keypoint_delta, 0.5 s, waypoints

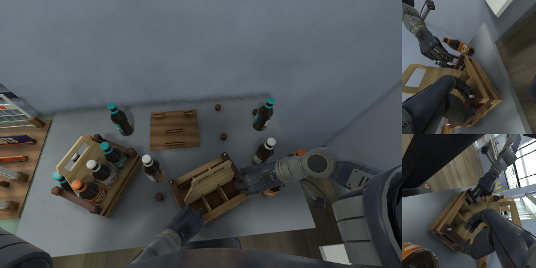R 153 626 187, -15 91 39, -89 5 -45, 30, tips 15 24 125, 24 69 125, 6 69 125, -10 40 66, -22 39 60. L -40 684 78, -14 91 39, -88 6 -48, 18, tips 16 -32 124, 23 -64 125, 6 -64 124, -10 -42 56, -22 -42 51. Base. Head -6 60. Camera 773, 0 87 50, 100 0 0

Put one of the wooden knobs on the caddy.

R500500500503500502495500498t500500500i500499500m500500500r500500499l500500500 L500500500491501495508500505t500506500i500496500m500497500r500501503l500501503 B500500500 E500500
